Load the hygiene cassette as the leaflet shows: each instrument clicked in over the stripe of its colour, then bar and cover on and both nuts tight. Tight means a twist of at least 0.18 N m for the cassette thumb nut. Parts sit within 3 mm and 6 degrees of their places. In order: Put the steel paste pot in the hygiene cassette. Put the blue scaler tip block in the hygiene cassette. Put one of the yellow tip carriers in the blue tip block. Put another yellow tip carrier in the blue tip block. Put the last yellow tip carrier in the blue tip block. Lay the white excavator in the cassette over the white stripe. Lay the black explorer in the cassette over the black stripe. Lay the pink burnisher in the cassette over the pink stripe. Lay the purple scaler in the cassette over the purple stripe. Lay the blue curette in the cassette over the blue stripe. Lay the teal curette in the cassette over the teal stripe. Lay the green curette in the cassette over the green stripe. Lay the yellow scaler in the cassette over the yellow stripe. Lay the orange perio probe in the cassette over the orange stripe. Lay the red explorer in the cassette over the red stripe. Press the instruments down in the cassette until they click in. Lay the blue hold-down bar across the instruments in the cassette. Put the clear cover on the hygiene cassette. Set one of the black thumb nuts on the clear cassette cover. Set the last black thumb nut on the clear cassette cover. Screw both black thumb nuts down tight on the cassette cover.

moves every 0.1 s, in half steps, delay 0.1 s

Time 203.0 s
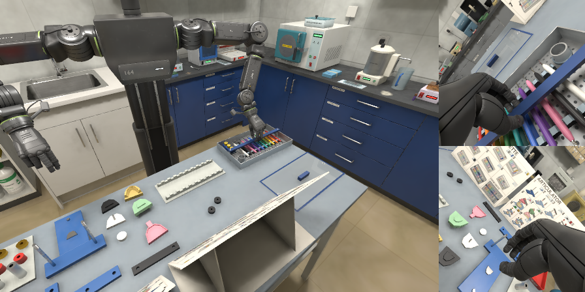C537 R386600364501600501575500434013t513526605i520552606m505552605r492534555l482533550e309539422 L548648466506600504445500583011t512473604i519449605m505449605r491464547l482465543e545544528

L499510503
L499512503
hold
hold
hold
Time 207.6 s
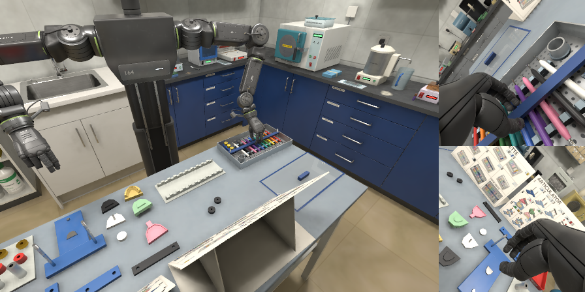C537 R386600364500600501575500434013t513526605i520552606m505552605r492534555l482533550e309539422 L548650466506600505445500583020t512478604i519445606m505445605r491464547l482465543e546546526

L550444441496498502500r500501505
L572460416497496503500l500500503
L585474396497496503500r500500503
L596486385496496506500r500500502l500500501
L598490380495496504500
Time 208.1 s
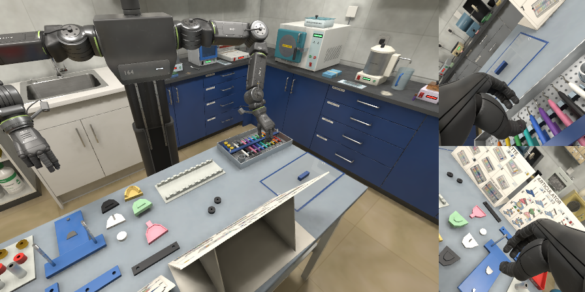C537 R386600364501600501575500434013t513526605i520552606m505552605r492534555l482533550e309539422 L558641455505600504444500583026t512480604i520442606m505441605r491466554l482466549e546544525

L601494378495494504500r500500501
L601496378495494504500
L600498379495494504500l500500501
L594500382
L586508392496496500500
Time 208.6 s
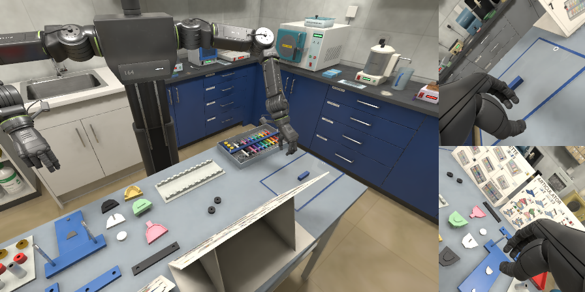C537 R386600364500600500575500434013t513526605i520552606m505552605r492534555l482533550e309539422 L577641431500600502441498581026t512480604i520442606m505441605r491466555l482467549e550549506

L576516405l501501500
L558520428
L540518452
L524514474
hold
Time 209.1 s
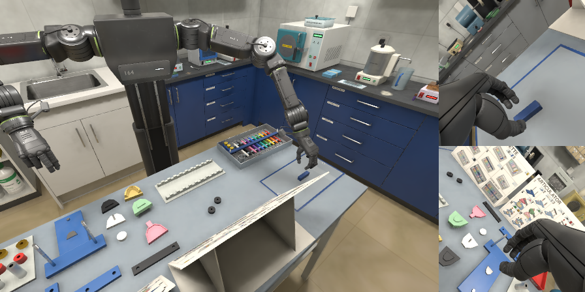C537 R386600364500600501575500434013t513526605i520552606m505552605r492534555l482533550e309539422 L591644413499600500440499580026t512480604i520442606m505441605r491466555l482467550e547555482

hold
hold
hold
hold
L499514503
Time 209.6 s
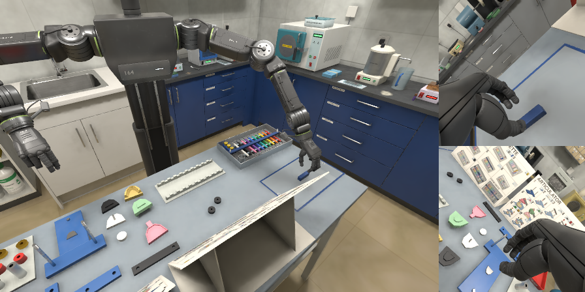C537 R386600364500600501575500434013t513526605i520552606m505552605r492534555l482533550e309539422 L592645412500600500440500580026t512480604i520442606m505441605r491466555l482467550e547555481

L501530502
L500550500
L499560498
L500556500
L499544503
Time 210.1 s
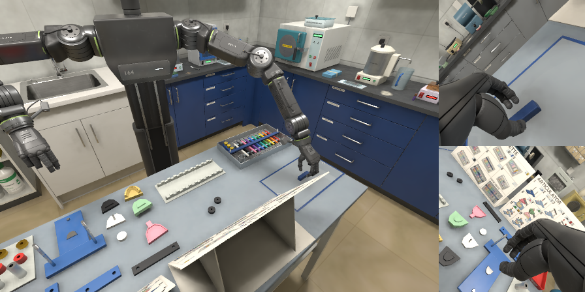C537 R386600364500600501575500434013t513526605i520552606m505552605r492534555l482533550e309539422 L592653412500600500440500580026t512480604i520442606m505441605r491466555l482467550e545561478

hold
hold
hold
L498500501500500500500
hold
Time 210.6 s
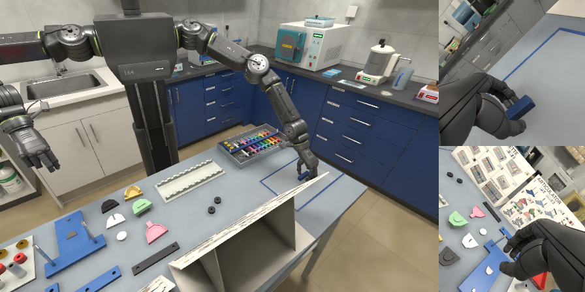C537 R386600364501600501575500434013t513526605i520552606m505552605r492534555l482533550e309539422 L592657412500600500440500580026t512480604i520442605m505441605r491466555l482467550e542568477

hold
Li500499500
Lt500498500i500503500m500502500
Lt500496500i500505500m500504500
L499498503
L497492503t500496500i500506500m500504500
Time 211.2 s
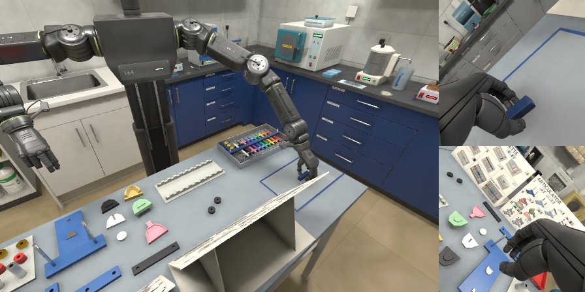C537 R386600364501600501575500434013t513526605i520552606m505552605r492534555l482533550e309539422 L592657412500600500440500580020t513477604i520445606m505444605r491466555l482467550e541568476

L497480503t500496500i500506500m500504500
L497456503i500506500m500504500
L493434510t500501500i500501499m500504500
L481420526m500504500
L462418548501502502500m500504500
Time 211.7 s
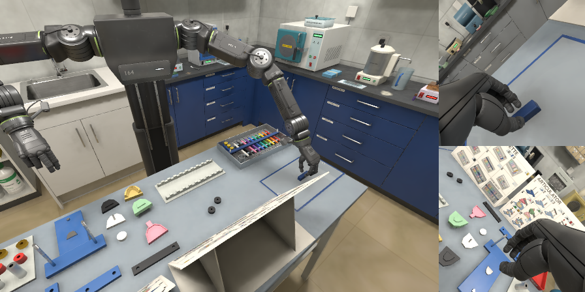C537 R386600364500600501575500434013t513526605i520552606m505552605r492534555l482533550e309539422 L592651412500600500440500580013t513475604i520450605m505450605r491466555l482467550e544562478

L437434576i500499500m500505500
L416452601501504502500i500499500m500505500
L401470618498504501500m500505500
L395482628498504501500t500496499i500501500m500501499
L395488632498506501500t501487497i499505499m500504498r500500498l500499499
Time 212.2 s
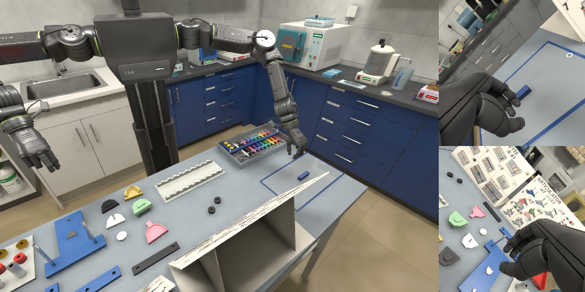C537 R386600364501600501575500434013t513526605i520552606m505552605r492534555l482533550e309539422 L579640428500600501441499581011t513476604i520449605m505457605r491466555l482467550e550549500

L395490632t500495500i500503500m500501500r500500501l500499500
L396494631500506500500t500498501i500503501r500500501
L398498626t500500502i500502501r500500501l500500501
L404504619501504502500t500497501i500504501
L412506607t500495500i500506500
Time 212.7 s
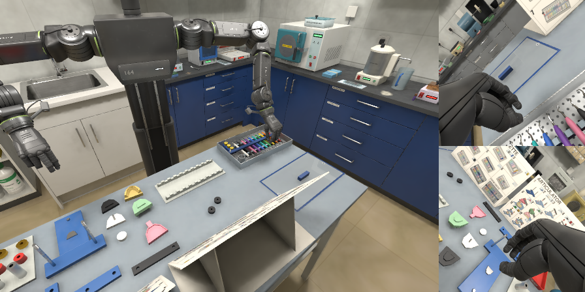C537 R386600364501600501575500434013t513526605i520552606m505552605r492534555l482533550e309539422 L560639453501600500444500583001t513469605i520453606m505458605r492466556l482467550e546544525

L431508585t500494499
L451510561499502503500t501491497i499506498m500504499r500500499l500500499
L470506535t502483493i497508496m500508496r500500497l500500498
L487504519t502478490i497511495m499511494l501500498
Lt502480491i497509496m499509495l501500498
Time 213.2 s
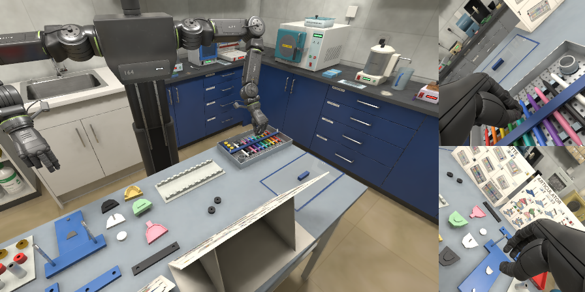C537 R386600364501600501575500434013t513526605i520552606m505552605r492534555l482533550e309539422 L549641466500600500445500583000t513464604i519460605m506459605r492466554l482467549e543540534

Lt502483493i498506497m498507496r500500498l501500498
Lt501489496i498503499m500504498r500500498l500500498
Lt503481491i497510495m501508495r500500498l500500498
L500498500t503482491
L510498487t502490495i499505497m500501497l501500500
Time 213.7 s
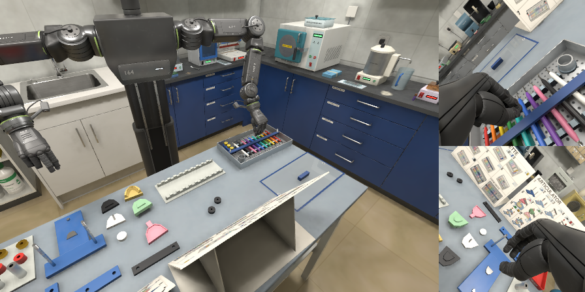C537 R386600364500600501575500434013t513526605i520552606m505552605r492534555l482533550e309539422 L548641467499600500445500583000t513461603i516456606m505461604r492466551l482467546e542540534

L524496470t501507500i503497499m501489500r500500502l500500501
L547494438500498500500t500519501i504487499m501484500
L571494407500496500500t499520502i502486501m501483502l500500501
L589494384i501489500m499489501r500500502l500500501
L601492372499494498500l500500501
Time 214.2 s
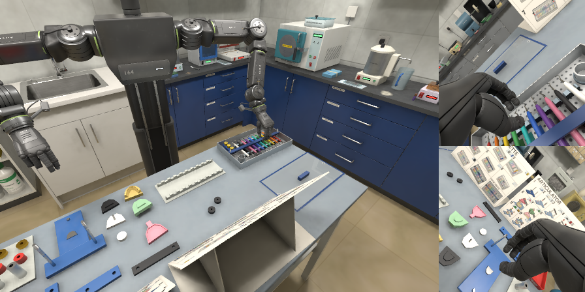C537 R386600364501600500575500434013t513526605i520552606m505552605r492534555l482533550e309539422 L556641457499600500444499583021t513477604i520443606m506444605r492467553l482467547e545542530

L605490366r500500502l500500501e528530396
L606490363499494498500i500499500l500500501
L607492363l500500501
L606498365501496497500r500500501l500500501
L597508374l500500501
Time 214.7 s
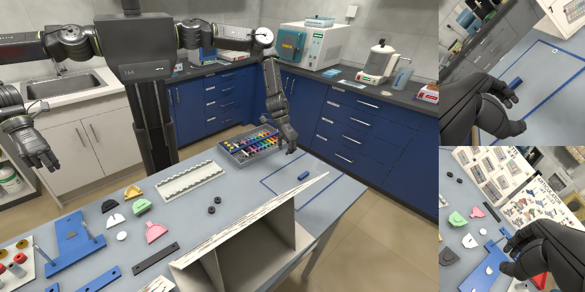C537 R386600364500600500575500434013t513526605i520552606m505552605r492534555l482533550e309539422 L576640431499600500441499581028t512481605i520441605m505441605r492467555l482467548e550548510

L586516388498496496500
L567518414l501501501
L548518440
L529514467
hold
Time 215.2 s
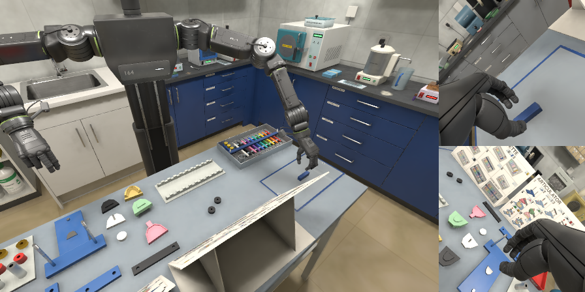C537 R386600364500600501575500434013t513526605i520552606m505552605r492534555l482533550e309539422 L590644413499600501440499580028t512481605i520441605m505441605r492467556l482468550e548554484

hold
hold
hold
hold
L501514502
L503530503
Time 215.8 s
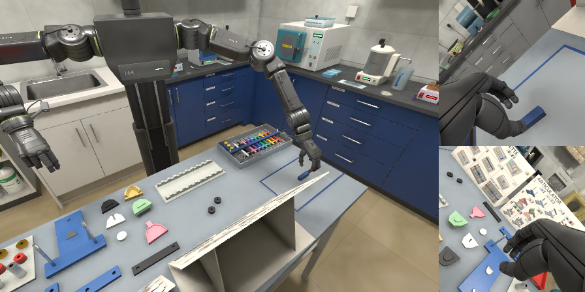C537 R386600364500600501575500434013t513526605i520552606m505552605r492534555l482533550e309539422 L592645412500600500440500580028t512481605i520441605m505441605r492467556l482468550e547556481

L503548503
L502560504
L501556506
L498544505
L499528507
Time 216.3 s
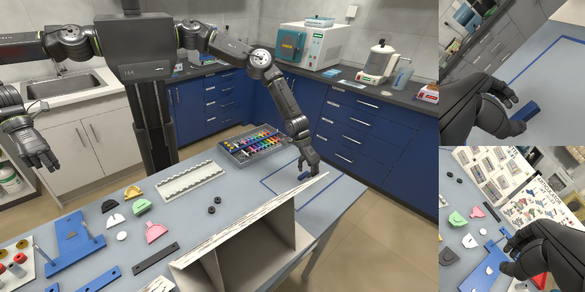C537 R386600364500600501575500434013t513526605i520552606m505552605r492534555l482533550e309539422 L592654412500600500440500580028t512481605i520441605m505441605r492467556l482468550e543566477

hold
hold
hold
hold
hold
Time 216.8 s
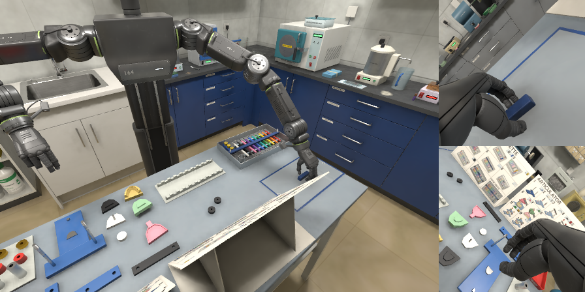C537 R386600364501600501575500434013t513526605i520552606m505552605r492534555l482533550e309539422 L592657412500600500440500580028t512481605i520441605m505441605r492467556l482468550e542568477

L498498501t500494500i500505500m500504500
hold
Li500505500m500504500
Lt500495500i500505500m500504500
Lt500495500i500505500m500504500
Lt500495500i500505500m500504501
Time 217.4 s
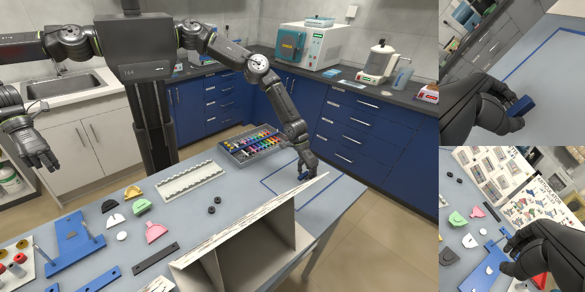C537 R386600364501600501575500434013t513526605i520552606m505552605r492534555l482533550e309539422 L592657412500600500440500580016t512475605i520447606m505446605r492467556l482468550e542568477

L501496502t500494499i500501499m500504500
L499488503t501493498i499504499m500502499
L499472503t502485495i499508497m500505497r500500498l500499499
L498450501t502478491i498512496m500509495l500500498
L496438502t502478491m500510495r500500497
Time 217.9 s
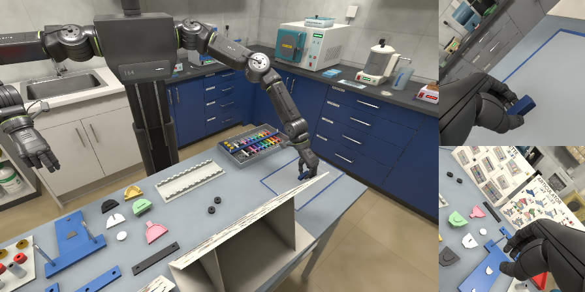C537 R386600364500600501575500434013t513526605i520552606m505552605r492534555l482533550e309539422 L592655412500600500440500580012t513472605i520448606m505448605r492467555l482467549e542566477

L495436502t502478491i498513495m499511495l501500498
L495448504t503478491m499511495r500500498l501500498
Lr500500498
L496482502500502500500r500500498l500500498
hold
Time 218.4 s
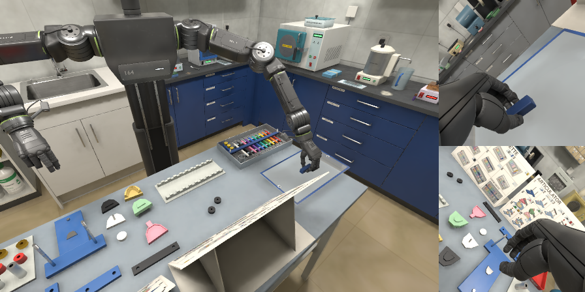C537 R386600364500600501575500434013t513526605i520552606m505552605r492534555l482533550e309539422 L592646412500600500440500580011t512472605i521449605m505448605r492467551l483467546e547557481

Lr500500498l500500498
hold
hold
Lr500499499l500499499
hold
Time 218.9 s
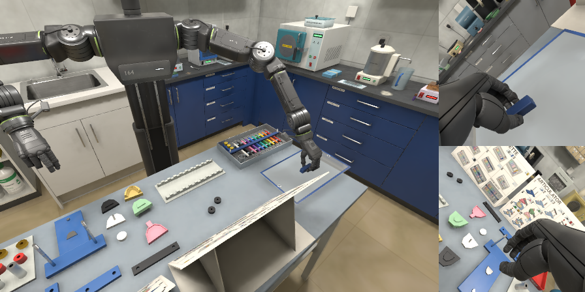C537 R386600364500600501575500434013t513526605i520552606m505552605r492534555l482533550e309539422 L592646412500600500440500580011t512472605i521449605m505448605r492467549l482467544e547557481

hold
L496496502r499499499l500499499
hold
hold
hold
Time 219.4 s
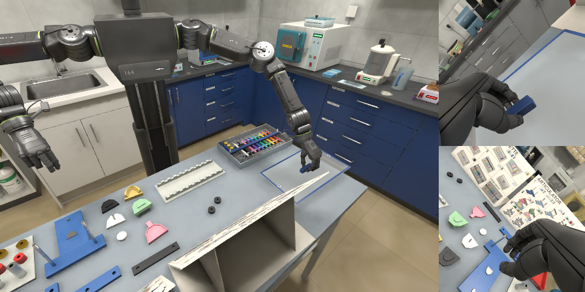C537 R386600364500600501575500434013t513526605i520552606m505552605r492534555l482533550e309539422 L592646412500600500440500580011t512472605i521449605m505448605r491466548l482465543e547557481

L493486510t504478491r500499499l500499500
L487478519
L470468542
L451464563500502500500
L430468588
L414474606498504501500
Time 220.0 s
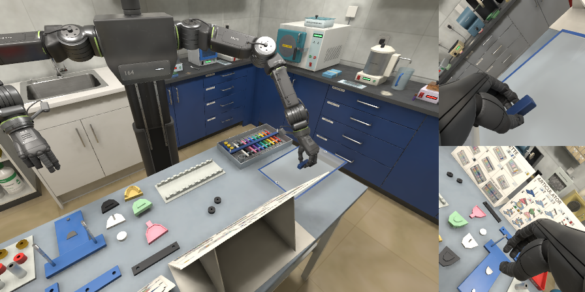C537 R386600364500600501575500434013t513526605i520552606m505552605r492534555l482533550e309539422 L589642417500600501441500580011t513472605i521449605m505448605r491465547l482465543e549552489

L401482618
L397486622498504501500
L395488623
L397492622501504502500
L397494622501504502500
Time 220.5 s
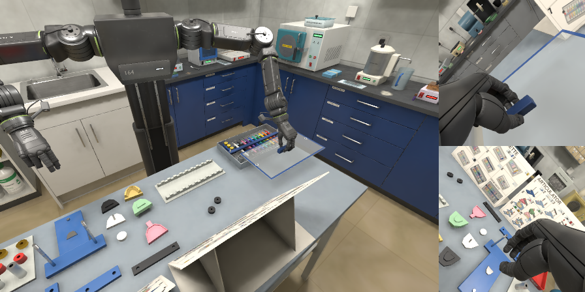C537 R386600364501600501575500434013t513526605i520552606m505552605r492534555l482533550e309539422 L572639438501600500442501582011t513472605i521449605m505448605r491465547l482465543e549547515

L400496619501506502500
L407500611
L418506600
L436508579
L455508557
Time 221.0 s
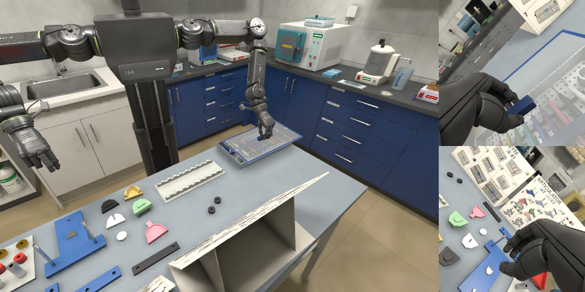C537 R386600364501600501575500434013t513526605i520552606m505552605r492534555l482533550e309539422 L554639460501600500444501583011t513472605i521449605m505448605r491465547l482465543e544541531

L473504534
hold
hold
hold
hold
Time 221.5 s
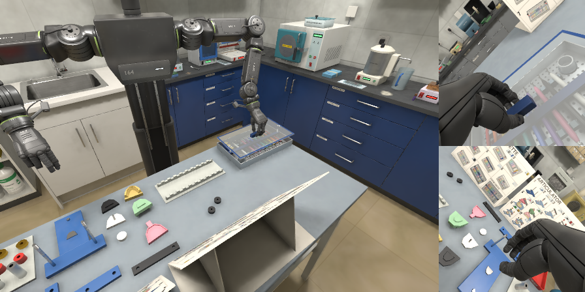C537 R386600364500600501575500434013t513526605i520552606m505552605r492534555l482533550e309539422 L548640467500600500445500583011t513472605i521449605m505448605r491465547l482465543e542539535

L499498503
L499500503
L498506501500498500500
L497512499500496500500
L497514499
L497514499
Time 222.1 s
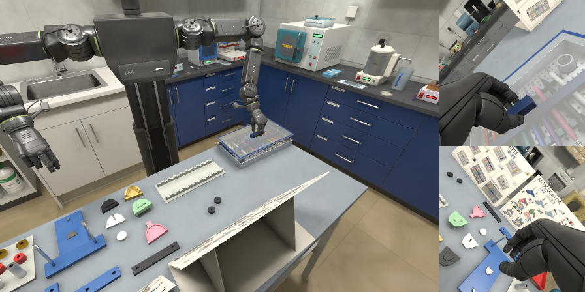C537 R386600364500600501575500434013t513526605i520552606m505552605r492534555l482533550e309539422 L548641467500600500444500583011t513472605i521449605m505448605r491465547l482465543e543540534

L497514503499498498500
L497512503
L497508503
hold
hold
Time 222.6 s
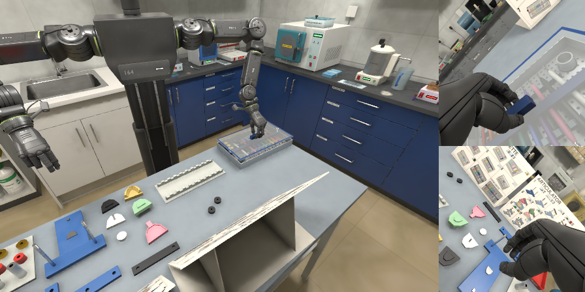C537 R386600364501600501575500434013t513526605i520552606m505552605r492534555l482533550e309539422 L548643467501600500443501582010t513472605i521449605m505449605r491465547l482465543e544541532

hold
L500504504
L501504506
L503504507
L504504509
L503506507
L502508505
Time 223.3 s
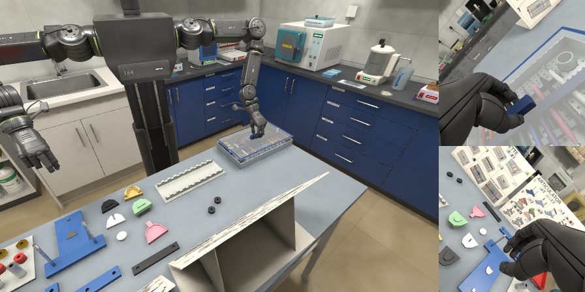C537 R385601364501600501575500434013t513526605i520552606m505552605r492534555l482533550e309539422 L548643467501600500443501582010t513472605i521449605m505449605r491465547l482465543e543541532

L501504502
hold
hold
hold
L496502502
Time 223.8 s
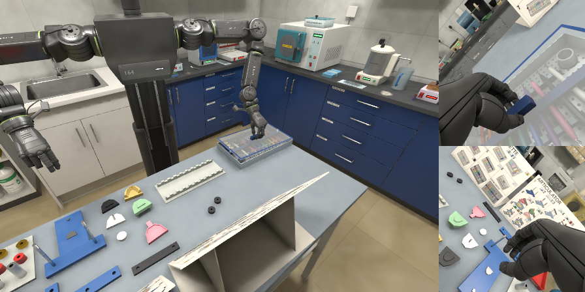C537 R386600364500600501575500434013t513526605i520552606m505552605r492534555l482533550e309539422 L549645467500600500443500582011t513472605i521449605m505448605r491465547l482465543e544541532

L499508503
L499512503
L499512503
hold
hold
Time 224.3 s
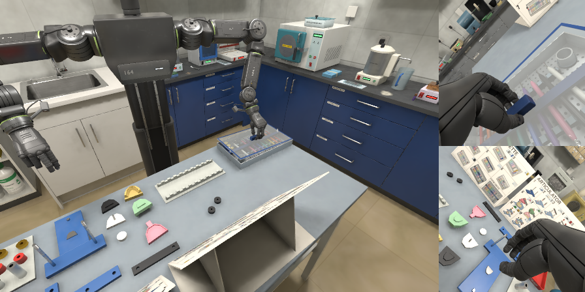C537 R385600364501600501575500434013t513526605i520552606m505552605r492534555l482533550e309539422 L548646467501600500443501582010t513472605i521449605m505449605r491465547l482465543e544542531

L499510503
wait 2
L499506503
L498504501
L500502500
L501504497
L501506497
L502508499
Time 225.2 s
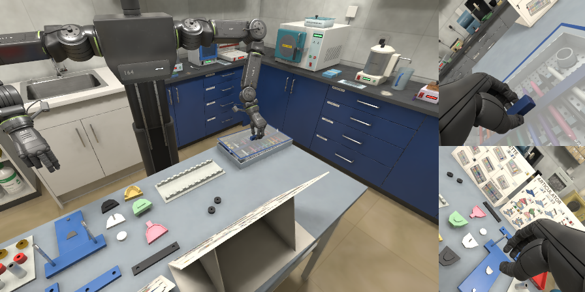C537 R386600364501600501575500434013t513526605i520552606m505552605r492534555l482533550e309539422 L548645467501600500443500582010t513472605i521449605m505449605r491465547l482465543e544542531

L500508500
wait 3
L500506500
L500502500
L501502497
hold
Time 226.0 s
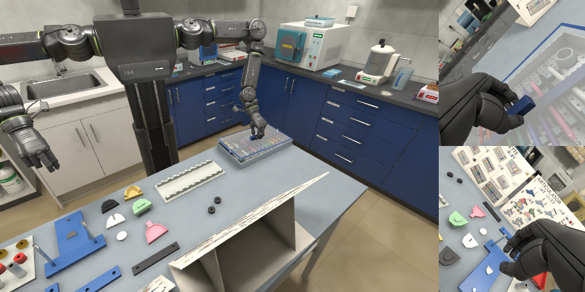C537 R385600364501600501575500434013t513526605i520552606m505552605r492534555l482533550e309539422 L548645467501600500443500582010t513472605i521450605m505449605r491465547l482465543e544542531

L498502496
L496502500
L497498503
L501496506
L500498504
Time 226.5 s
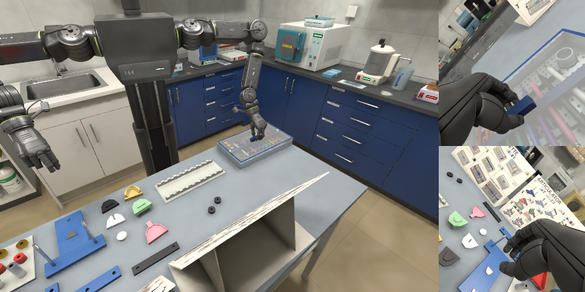C537 R386600364500600501575500434013t513526605i520552606m505552605r492534555l482533550e309539422 L549646467501600500443500582011t513472605i521449605m505449605r491465547l482465543e544542530

L500502500
hold
hold
L498498501
hold
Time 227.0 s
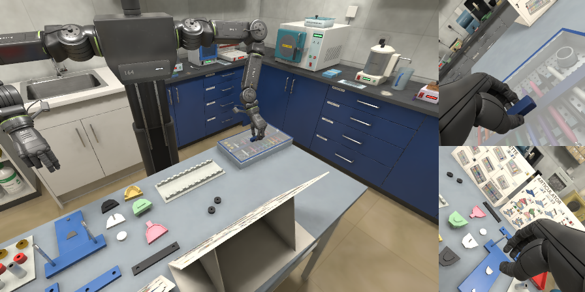C537 R386600364500600501575500434013t513526605i520552606m505552605r492534555l482533550e309539422 L549647467500600500443500582011t513472605i521450605m505449605r491465547l482465543e544543530

hold
L498502501
L498506501
L500510500
L500508500
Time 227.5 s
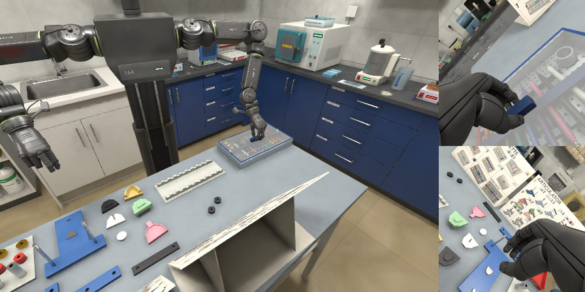C537 R386600364500600501575500434013t513526605i520552606m505552605r492534555l482533550e309539422 L549647467501600500443500582011t513472605i521449605m505449605r491465547l482465543e545543529

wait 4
Lt501488496i498506498m500505497
Lt500499500i500500501m500500501
Lt500501500i500499500m500499500
L499498503t500501500i501498500m500498500
L498490501t500501499i500498499m500498499
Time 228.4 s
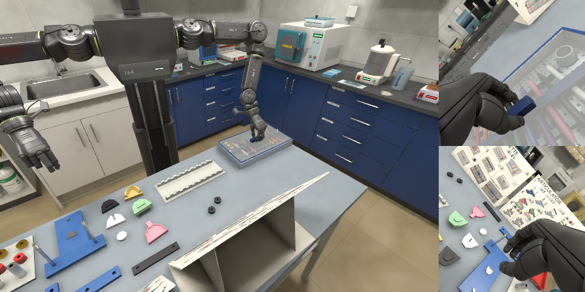C537 R386600364501600501575500434013t513526605i520552606m505552605r492534555l482533550e309539422 L549648466501600500443500582013t513474605i521449606m505448605r491465547l482465543e545544529

L497480499t500502500i500497500m500497500
L493460490t500507500i500494500m500494501r500500502l500502502
L485446476t500506500i499495500m500496501r500501503l500501502
L467448445t500503500m500497500r500502504l501502504
L449460411500498500500m500499500r500501505
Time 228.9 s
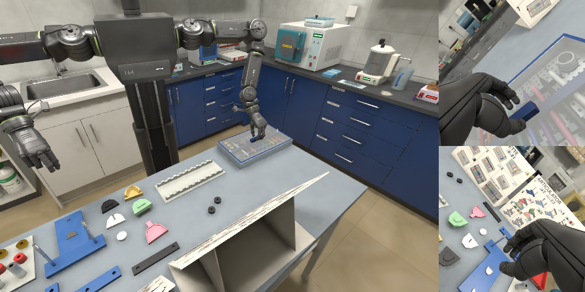C537 R386600364500600501575500434013t513526605i520552606m505552605r492534555l482533550e309539422 L548643465501600500443500582025t513480605i521443605m505442605r491465549l481466544e544542531

L435478378l500500501
L426490358501498502500r500499503l500500501e533552378
L422496349500498500500r500500502l500500501
L418498346500498500500
L417500347l500500501
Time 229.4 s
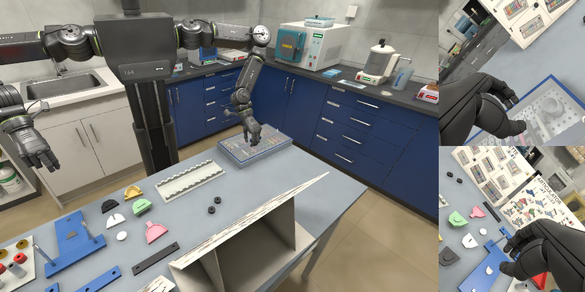C537 R386600364500600501575500434013t513526605i520552606m505552605r492534555l482533550e309539422 L537639443500600500441500581026t513481605i520442605m505442605r492466554l482467547e548548516

L412502346500496500500r500500501l500500501e490550329
L413502348l500500501e475546330
L413500348l500500501e461538333
L414502350e449532341
L412502351497498499500l501500501e434532347
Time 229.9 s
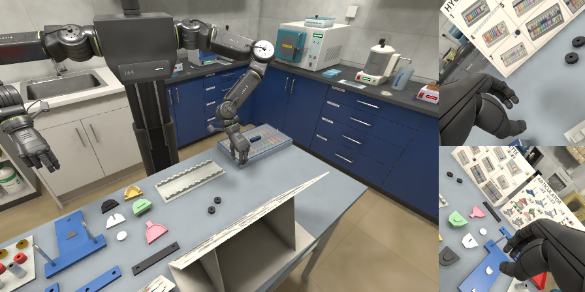C537 R386600364500600501575500434013t513526605i520552606m505552605r492534555l482533550e309539422 L519640410500600501440499580026t513480605i520442605m505442605r492466556l482467549e545559478

L415504352497496499500e422530355
L415504354
L423514366
L432522381
L449526409
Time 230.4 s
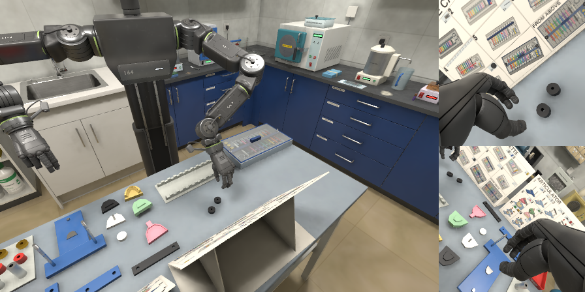C537 R385600364500600501575500434013t513526605i520552606m505552605r492534555l482533550e309539422 L503641381500600501438500579026t513480605i520442605m505442605r492466556l482467550e529565452

L465524437
L483518466
L494510485
hold
hold
